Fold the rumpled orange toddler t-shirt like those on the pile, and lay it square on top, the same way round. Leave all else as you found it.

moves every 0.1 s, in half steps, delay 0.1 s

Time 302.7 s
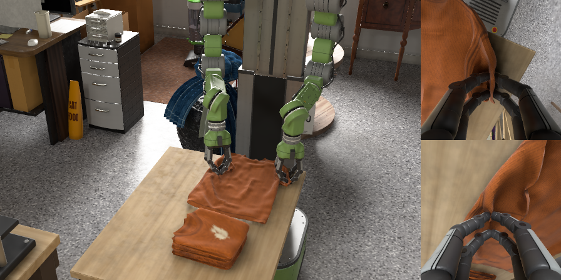C531 R509750619506597477598499519000t518493648i518507648m482505647r482496647e503689711 L569752612500600500600500501000t518508648i518492646m482493646r482508648e602683681

R516476492
R524480490504496502500
R528484488504496502500
R529490487505496501500
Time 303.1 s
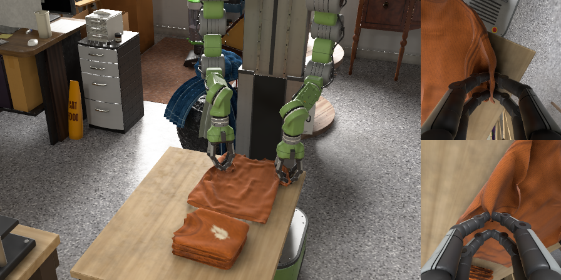C531 R512745618505597478598499521000t518493648i518507648m482505647r482496647e503688708 L569752612500600500600500501000t518508648i518492646m482493646r482508648e602683681

R529496487504496500500
R529502487503496501500
R528508488503496501500
R523512488503496501500
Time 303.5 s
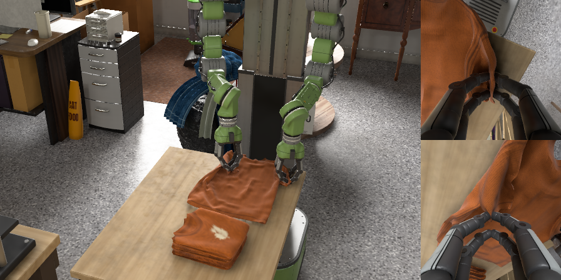C531 R518744615505598481597500524000t518493648i518507648m482505647r482496647e503688703 L569752612500600500600500501000t518508648i518492646m482493646r482508648e602683681

R520516490503498501500
R513520494503498501500
R508520498
R503512498
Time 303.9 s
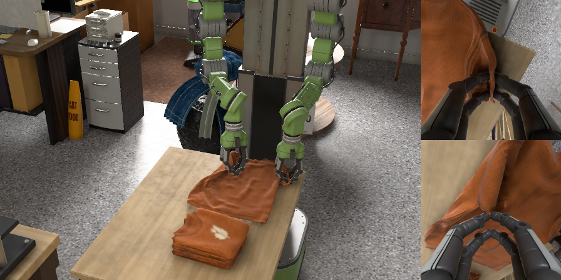C531 R523747613504599484597500526000t518493648i518507648m482505647r482496647e504688699 L569752612500600500600500501000t518508648i518492646m482493646r482508648e602683681

hold
hold
R499500503
hold
hold
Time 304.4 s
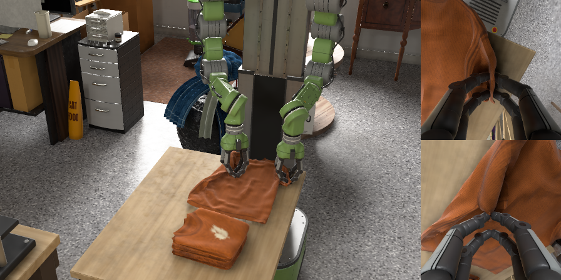C531 R523749613504599484597500526000t518493648i518507648m482505647r482496647e504689699 L569752612500600500600500501000t518508648i518492646m482493646r482508648e602683681

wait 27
R504500502t500528483i500462474m500465476r500535475
R508500502t500518490i500475486m500478487r500522487
R508498502t500501497i500497496m500500497r500500497
R508496502t500501499i500499499m500501500r500498500
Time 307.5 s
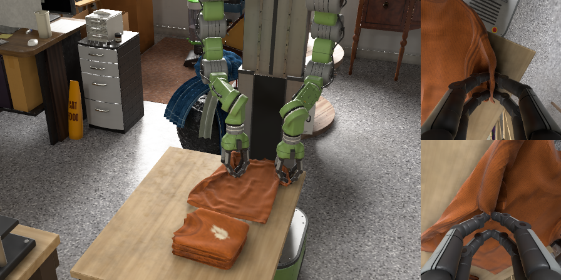C531 R524749613504599484597500526000t518493648i518507648m482505647r482495647e504689699 L569752612500600500600500501000t518508648i518492646m482493646r482508648e602683681

R509492504t500495499i500505499m500506500r500493500
R507486503t500489499i500512499m500511500r500489500
R505478501t500487499i500513499m500511500r500489500
R503472501t500493500i500508500r500492500
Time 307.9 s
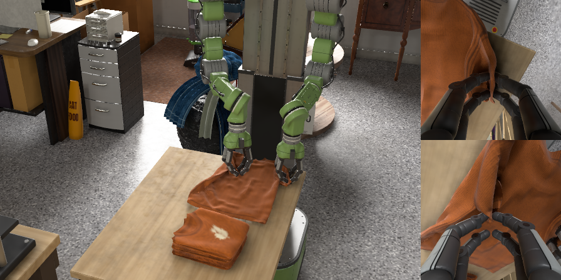C531 R525747614504599484597500526009t518487646i518512646m482511647r482489647e504688699 L569752612500600500600500501000t518508648i518492646m482493646r482508648e602683681

R495476496500502500500t500499501i500502501
R488482491503506501500 L500506504
R482484485503508501500t500501500 L500498504
R481482484504510500500 L499490505
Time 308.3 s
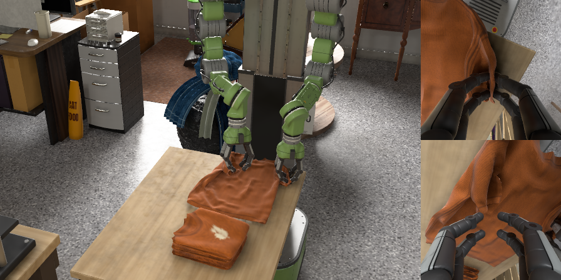C531 R525742613504599484597500524023t518480647i518519647m482519647r482481647e504688698 L569752612500600500600500501000t518508648i518492646m482493646r482508648e602683681

R479482480504512500500 L496480505500504500500
R475482478504514500500 L493472504500506500500
R471486476503514501500 L484468505500510500500
R467490476503514501500 L478468506500512500500
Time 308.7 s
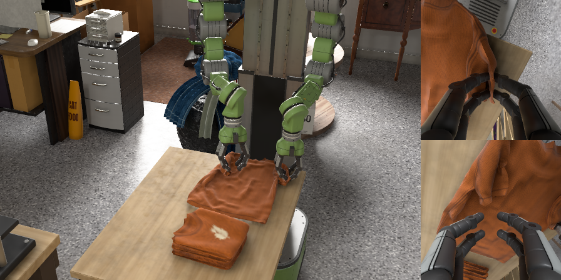C531 R520739608503599487599499516022t518481647i518519647m482519647r482481647e505687692 L569749612500600500600500499000t518508648i518492646m482493646r482508648e602682682

R460496477504516500500 L471468510500518500500
R455498476504518500500 L466470514500522500500
R452500475504518500500 L460472515500526500500
R452500475504518500500 L457476517500528500500
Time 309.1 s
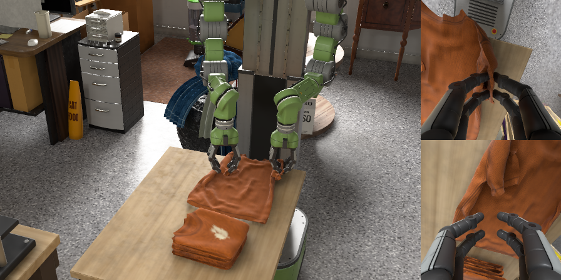C531 R512738603502599489600498504022t518481647i518519647m482519647r482481647e504686686 L563742614500600500599500486000t518508648i518492646m482493646r482508648e602681680

R449498475505518501500 L450484519500530500500
R448496473505518501500 L448492518501532502500
R451498474504516500500 L448498518503532501500
R457500475504516500500 L452504517502530499500
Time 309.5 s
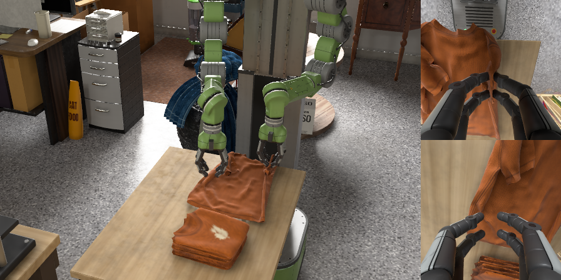C531 R501738597501600493600498491022t518481647i518519647m482519647r482481647e502684678 L553739617500600499594500465000t519508648i518492646m482494646r482508648e602681677

R461502475504516500500 L456512515500528500500
R466504474504516500500 L462518514501524502500
R471510476503514501500 L470522509501518502500
R474516476503514501500 L477524505498514501500
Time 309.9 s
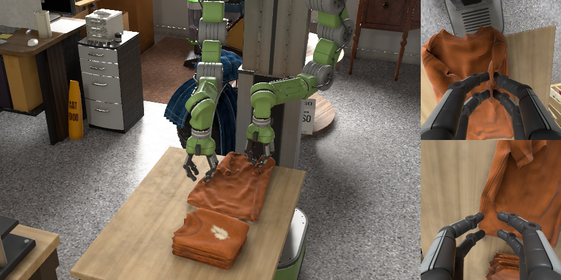C531 R493738591502600497598498480022t518481647i518519647m482519647r482481647e500681670 L543741620501600500585500447000t519508648i518492646m482494646r482508648e599682673

R478518479503512501500 L484526505498512501500
R481518481503510501500 L489526505501508502500
R484516486501510502500 L493522504501504502500
R488512488500508500500 L498518504
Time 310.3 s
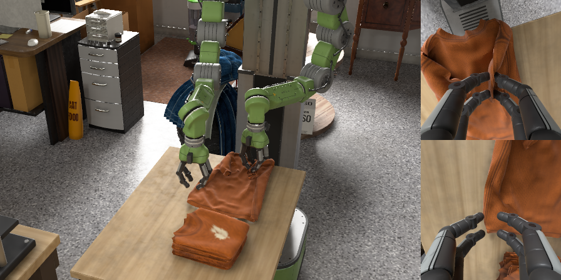C531 R488742587501600500596499471022t518481647i518519647m482519647r482481647e498679663 L539747621500600500580500440000t519508648i518492646m482494646r482508648e597683671

R494506494 L499510503
hold
hold
R501500502
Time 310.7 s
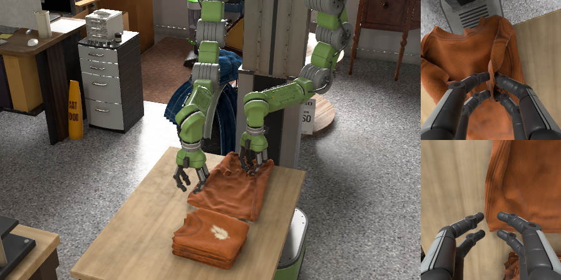C531 R486744585502600500595499467022t518481647i518519647m482519647r482481647e497678661 L539749621500600500580500440000t519508648i518492646m482494646r482508648e597684671

hold
R501502502t500499500i500501500m500501500r500499500
R501512502 L497502502
R500526504 L493504504m500535476r500460472
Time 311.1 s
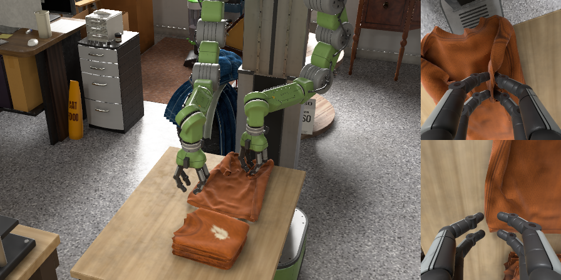C531 R486745585501600500595499468023t518480647i518519647m482519647r482481647e497678661 L539749621500600500580500440000t519508648i518492646m482494646r482508648e597684671

R500530504 L493504507t500478487i500528483m500527484r500469481
R502528503 L492502510t500490495i500513494m500512495r500485493
R501524502 L490498511t500505498i500495499m500494500r500504498
R501520502 L490496511t500501499i500499500m500498501r500500499
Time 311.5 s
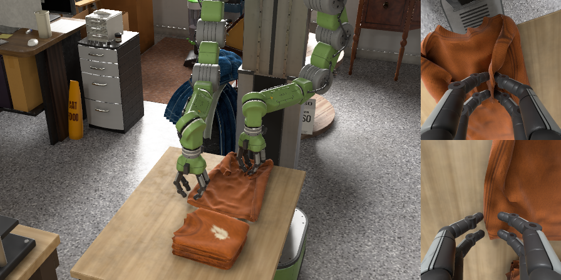C531 R486751585501600500595499468024t518480647i518520647m482520647r482480647e497679661 L537750622500600500580500440000t519508648i518492647m482493646r482509648e597684671

R500514504 L491496508t500507500i500493501m500491501r500506499
R500508504t500502500i500498500m500498500r500502500 L491494508t500504500i500496501m500495501r500504500
R502508503t500505499i500493498m500493498r500508498 L489488509t500508500i500492500m500491500r500509500
R504508502t500511496i500484494m500484494r500517494 L491482508t500511500i500488500m500489500r500512500
